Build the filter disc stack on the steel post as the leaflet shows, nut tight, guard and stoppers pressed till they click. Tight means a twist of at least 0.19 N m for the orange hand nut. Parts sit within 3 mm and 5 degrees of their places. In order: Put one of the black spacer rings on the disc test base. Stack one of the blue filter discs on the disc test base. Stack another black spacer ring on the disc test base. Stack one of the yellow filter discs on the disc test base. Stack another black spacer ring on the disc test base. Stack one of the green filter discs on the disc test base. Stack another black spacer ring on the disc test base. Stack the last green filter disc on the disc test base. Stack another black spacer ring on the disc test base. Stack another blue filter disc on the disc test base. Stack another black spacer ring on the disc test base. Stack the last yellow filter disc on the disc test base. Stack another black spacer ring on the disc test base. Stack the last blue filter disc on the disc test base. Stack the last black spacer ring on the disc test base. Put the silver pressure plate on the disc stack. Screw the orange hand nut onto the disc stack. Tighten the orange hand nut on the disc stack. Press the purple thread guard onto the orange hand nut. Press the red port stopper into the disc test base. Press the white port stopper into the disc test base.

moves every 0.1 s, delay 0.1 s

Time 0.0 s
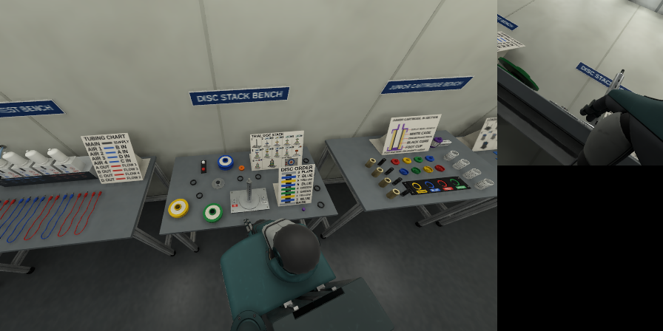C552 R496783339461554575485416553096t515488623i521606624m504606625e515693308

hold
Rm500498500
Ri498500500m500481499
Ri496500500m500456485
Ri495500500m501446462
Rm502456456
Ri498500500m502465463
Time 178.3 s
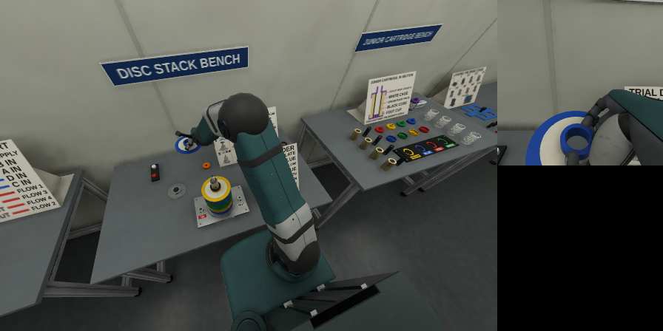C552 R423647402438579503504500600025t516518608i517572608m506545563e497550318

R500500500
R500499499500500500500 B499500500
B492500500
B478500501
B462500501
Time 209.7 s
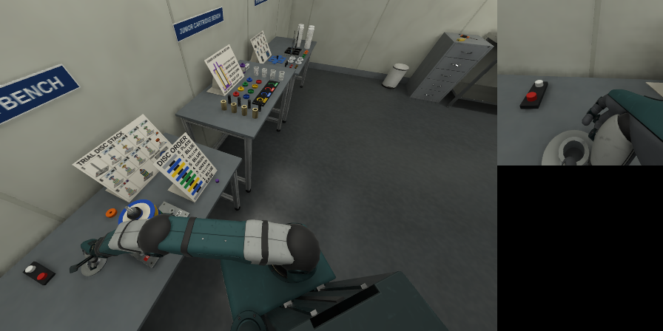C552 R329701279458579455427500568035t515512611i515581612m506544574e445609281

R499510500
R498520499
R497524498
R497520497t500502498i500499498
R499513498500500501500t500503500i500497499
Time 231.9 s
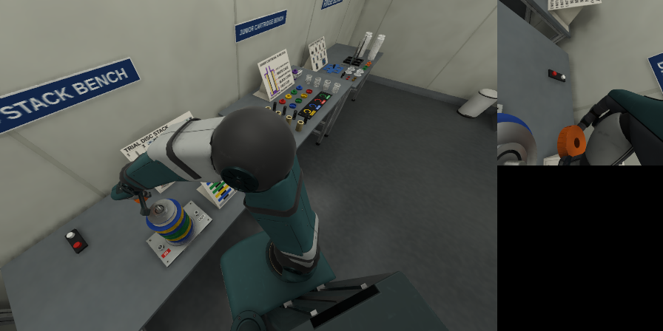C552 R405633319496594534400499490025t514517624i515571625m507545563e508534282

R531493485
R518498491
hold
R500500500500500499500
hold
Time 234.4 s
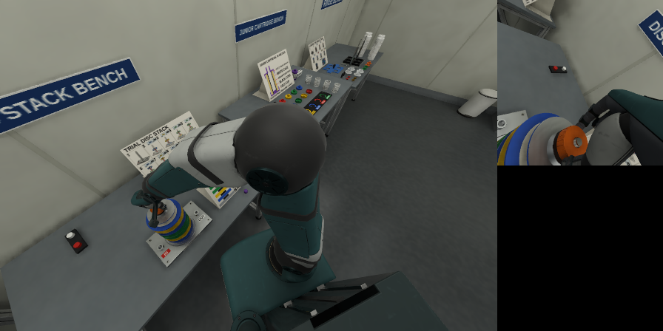C552 R415642313501600509403499523024t511518624i517569625m507545563e507534283

R501502501492511501500t507528493i502474491
R501501500t502510499i500491498
R501501499498503500500t499499500i500501500
R502501499t500497500i501502500
Rt500499500i501500500
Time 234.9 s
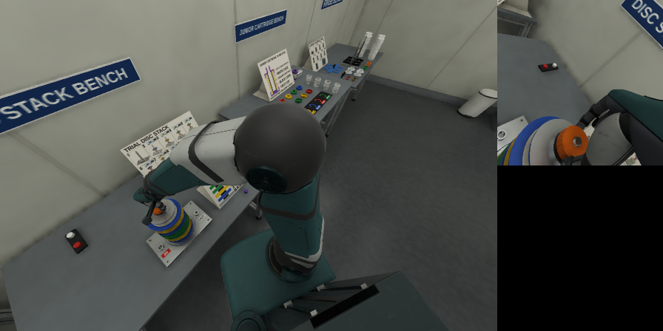C552 R415642314500600500406500535026t511517624i517572625m507545563e507534283

R504500499500500500500t500497500i500501500
R506499498t501492500i500507500m500499502
R510500497t502483500i499521500m500499506
R513500496t503495500i498513500m500499508
R513501496t503490500i498517498m500499507
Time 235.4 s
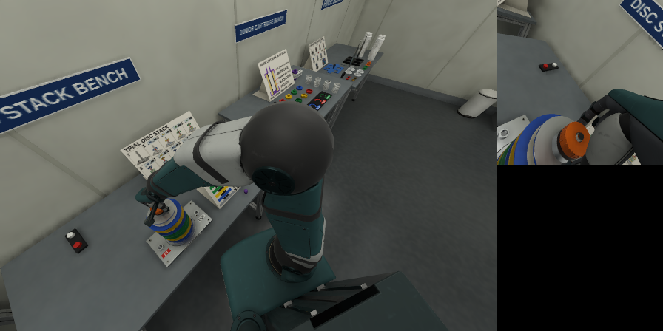C552 R418643313500600500406500535046t512505624i517589626m507543567e510533282

R512501497t502483499i499515498m500500505
R515500502500502500500i499514497m500501503
R520500507500504500500i500508497m500501502
R523500507500504500500
R523501502i500499500
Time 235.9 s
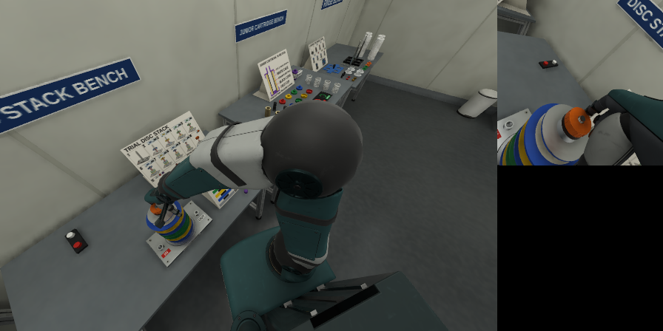C552 R426643313499600500408499538074t515488623i515611621m507544574e517532280

R522501494i500497501
R519501487500499499500i501496502
R512501481500496499500i503496502
R504500479500495499500i504498501
R494500479500494499500i506499501
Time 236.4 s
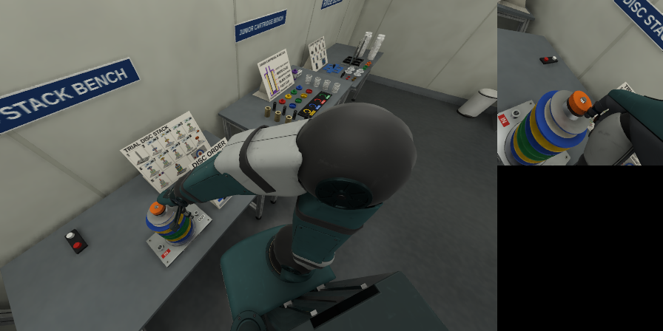C552 R435643309499600500407499538071t515487623i511604624m507544574e524531277

R485500481500494499500i506502500
R478501488500495500500i504505499
R476500496500497500500i502507498
R477500504i500509497
R480500511500501500500i500509496
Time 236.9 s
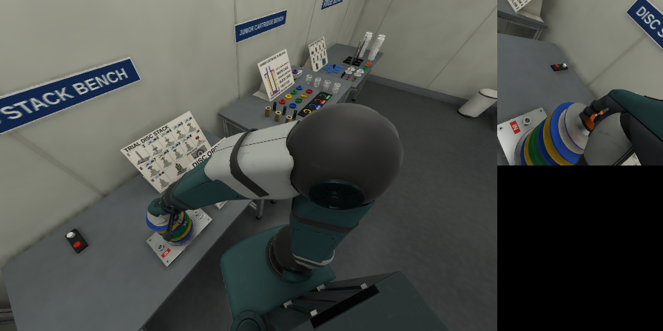C552 R428643304500600500405500531070t515487623i519601625m507544574e518532279

R488500517500503501500i500506497
R496499520500505501500i499502499
R505500519500505501500i496498501
R512500516500505500500i498496502
R519500510500504500500i497494502
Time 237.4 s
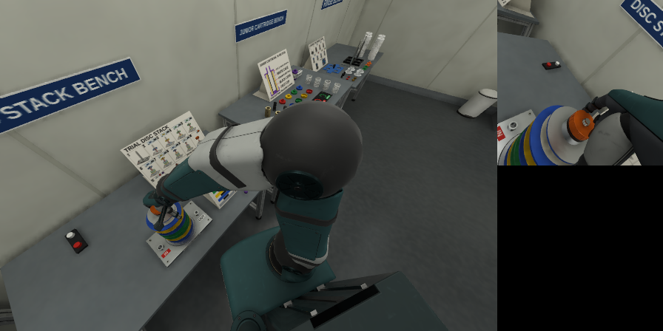C552 R424643312500600500407500537075t515487623i519611622m507544574e515532281

R523501503500503500500i497491503
R524501495i497488504
R521501487500498499500i500486505
R513501481500496499500i502487504
R504501479500495499500i503491502
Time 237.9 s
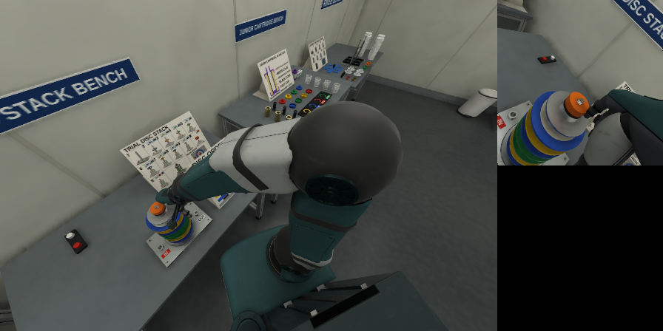C552 R434643311500600500408500539069t515487623i513601625m507544574e523531278

R494500481500494500500i502499501
R488500484500494500500i501508499
R482500490500496500500i500509498
R478500496i500508498
R478500505i499510497
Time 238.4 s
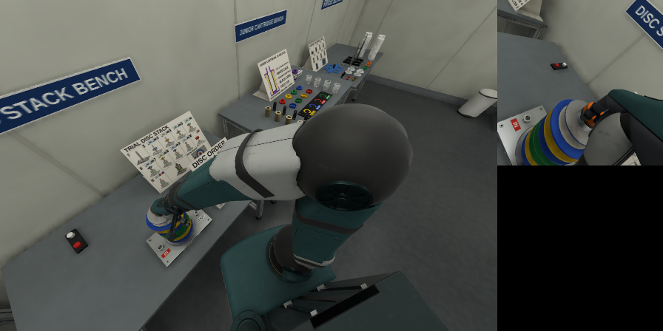C552 R430643304500600500405500531068t515487622i516597626m507544574e519531278

R481500513500501500500i498512496
R489500518500503500500i497509496
R496499521500505501500
R506500521500506501500
R514500518500506500500
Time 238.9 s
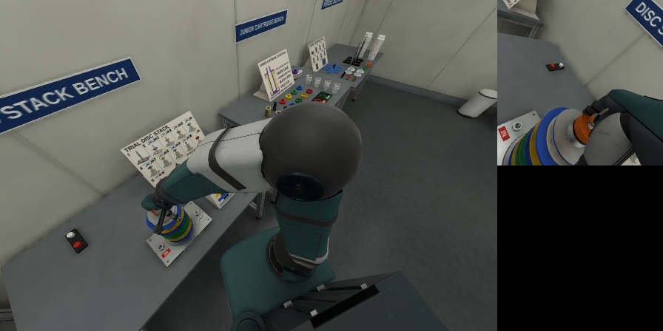C552 R423643310500600500406500534074t515487622i517609622m507544574e514532281

R521500512500505500500i497499500
R524501504i497497501
R524501495i499495502
R520501488500499499500i501494503
R513501483500497499500i504493503
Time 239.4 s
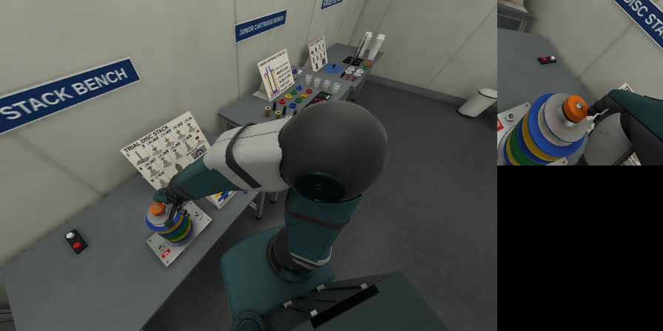C552 R432643312499600500408499539075t515487623i510611621m507544574e521531278

R505501479500495499500i505493503
R494500479500494500500i505498502
R486500482500494500500i505503500
R482501490500496500500i502505498
R479500497i501508497
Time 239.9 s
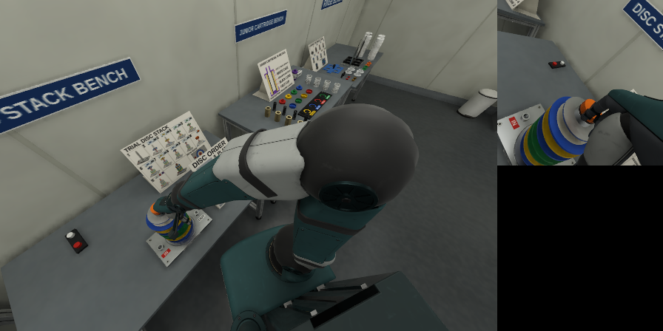C552 R432644304500600500405500532068t515487623i516597626m507544574e521531278

R478500505i499511496
R480500512500501500500i498514495
R488500518500503500500i497514495
R496499521500505501500i497511495
R506500521500506501500
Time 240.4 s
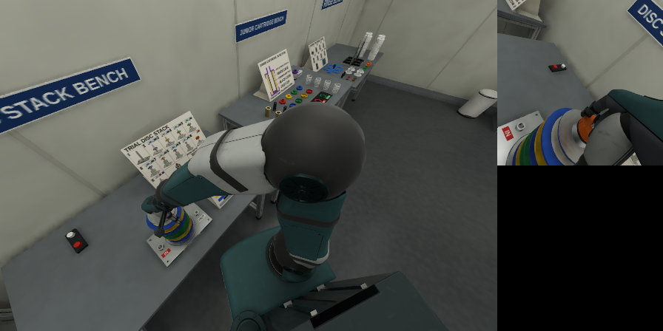C552 R423644308500600500405500533074t515487622i517609623m507544574e514532281

R512500518500505500500i497501499
R510500511500503500500i499497502
Ri500494503
Ri501493503
Ri501493503
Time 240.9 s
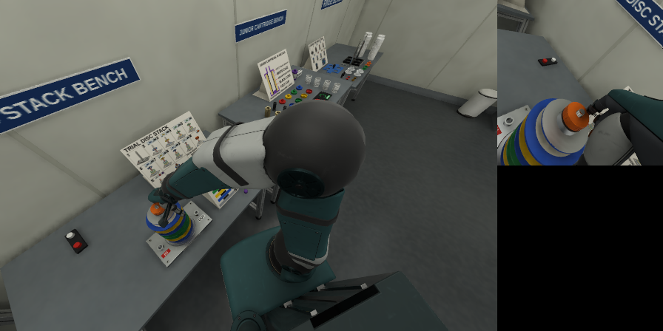C552 R426644314500600500408500538074t515487623i514611622m507544574e515532281

Ri501493503
Ri500493503
Ri500492503
R504501499i501492503
R513501499500501500500i501492503
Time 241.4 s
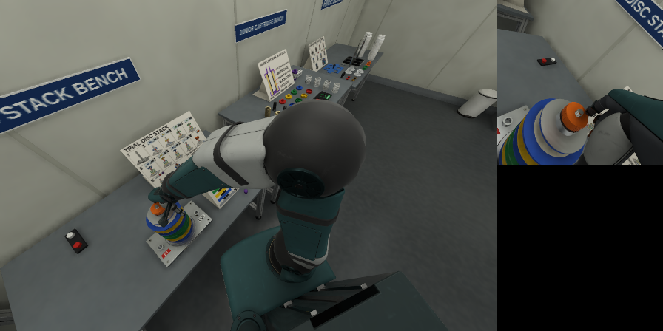C552 R426644314499600500408499538073t515487623i514608623m507544574e515532281

R520502497i501492503
R522502490i502491503
R518501484500498499500i503492503
R509501480500496499500
R501500479500495499500i503500500
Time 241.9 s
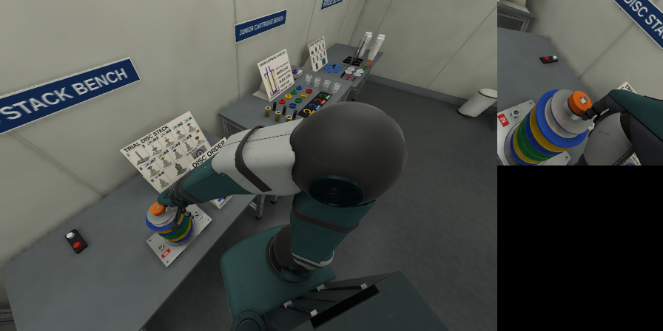C552 R435644309499600500407499538068t515487623i514598626m507544574e522531278

R493500481500494499500i503503499
R486500484500495500500i500506498
R481500491500496500500i499506498
R478500498i499509497
R477500507500500500500i498511497
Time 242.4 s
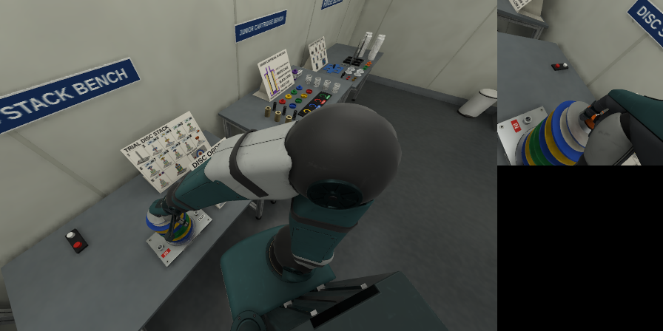C552 R429644304500600500405500530068t515487622i517598626m507544574e520531278

R481500514500502500500i497511496
R490499519500504501500i497508497
R499499521500505501500i497504498
R507500520500506501500
R514500516500505500500i497498500
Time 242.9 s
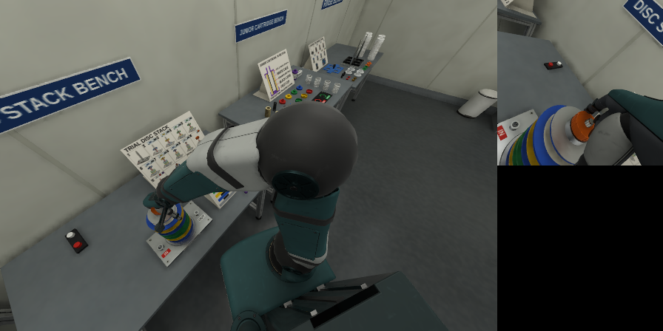C552 R424644311500600500407500536075t515487623i516612621m507544574e514532281

R520500510500504500500i497495501
R523500502500503500500i498492502
R522500494500501500500i500489504
R518500487500499500500i502488505
R511500481500496500500i504487505
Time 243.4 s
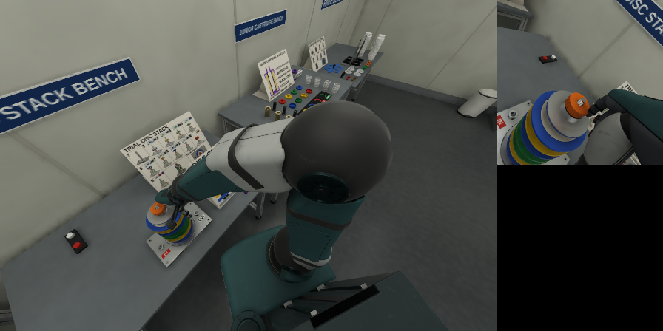C552 R434644311499600500408500539072t515487623i511605623m507544574e521531278

R503501479500494500500i504489504
R493501480500494499500i505494502
R486500485500495500500i501506499
R481500492500496500500i500510498
R479500498i499509498
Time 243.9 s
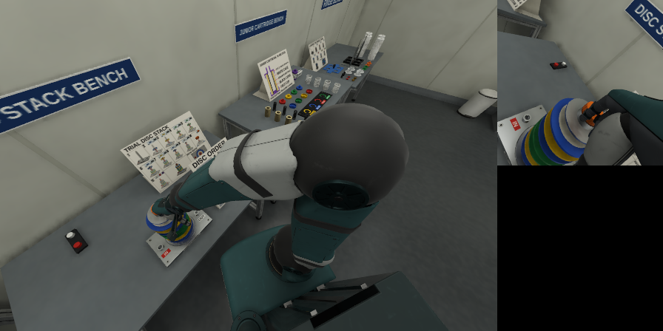C552 R430645304500600500405500531068t515487622i516597626m507544574e520531278

R478499506500500500500i499510497
R482500514500502500500i498511496
R490500519500504501500i497509497
R495499520500505501500t500507502i497498500
R494499516i497492502
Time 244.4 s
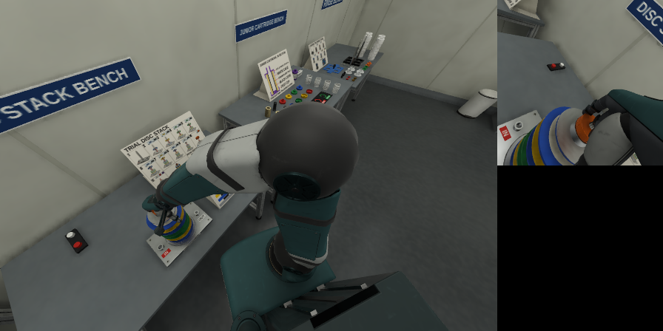C552 R423644309500600500406500534072t515489623i517608623m507544574e513533281

R491500511t500510502i498497501
R489500508i499502499
R488499507t500512500
R489499506t500510500
R491499505t500502500i500492502
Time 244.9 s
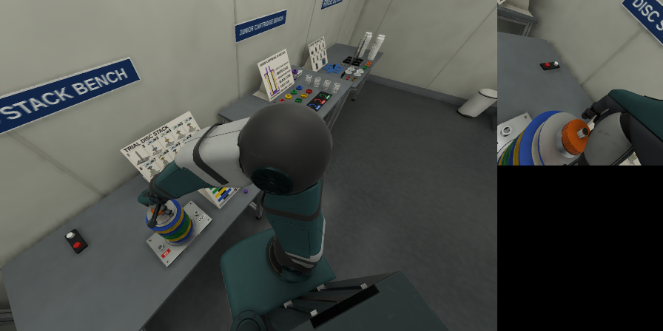C552 R417644313500600500406500535053t515505625i515602625m507544574e508534283

R495500503t500497500i500497501
Rt500502500i500491500
Rt500503500
Ri500493499
Rt500502500i500501500
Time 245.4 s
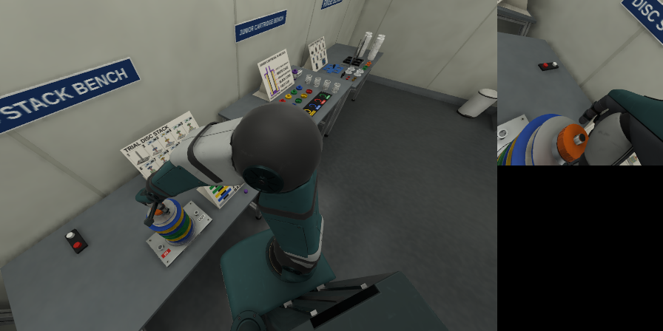C552 R415644314500600500406500535045t515506625i515589626m507544574e507534284

Rt501518498i501486500m500500498
Rt500501499i500498499m500500501
Rt500491500i500505499
R501499500
hold
hold
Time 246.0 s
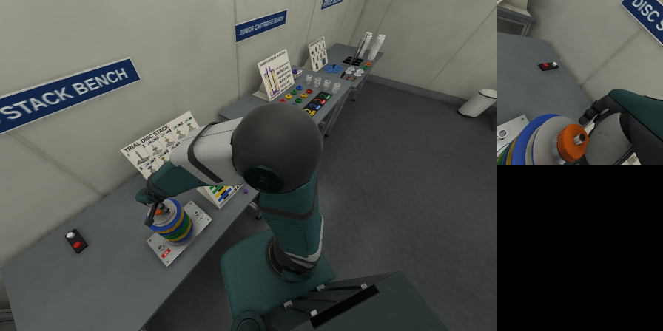C552 R416644314500600500406500535049t515503625i515591625m507544575e507534283

R503500499t500491500i500509500
R508501497
R513501495t500491499i500508499
R515500494t500493498i500506498
R516500497500501500500
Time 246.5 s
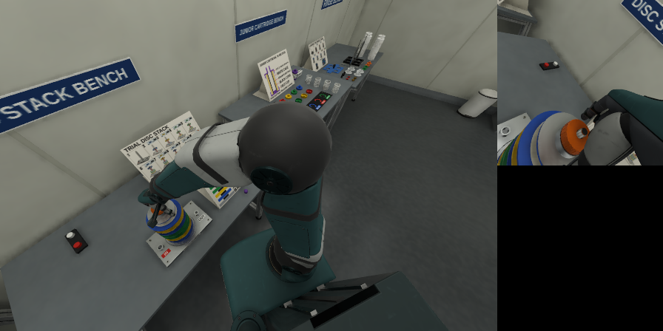C552 R419644312500600500406500535065t515492624i515602625m507544575e510533282

R519501504500503500500
R521501508500504500500
R523500505500503499500
R523500498500502499500i500495502
R522501491500500499500i501493503
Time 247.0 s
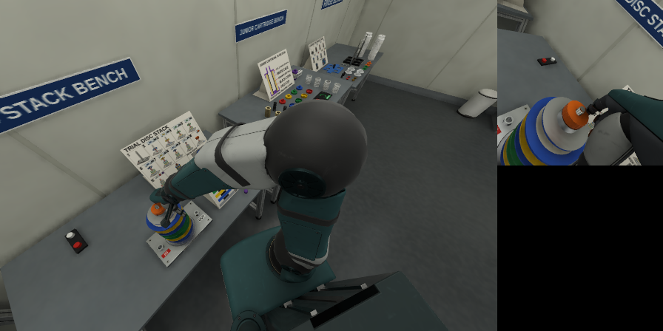C552 R429644314500600500408500540074t515488623i514611621m507544575e518532280

R515501492i502491504
R503501502500501499500i504488505
R487500510t500505501i503490504
R473500511500500500500t500511503i500493502m500500499
R467500506500498500500t500522503i500487503m500500497
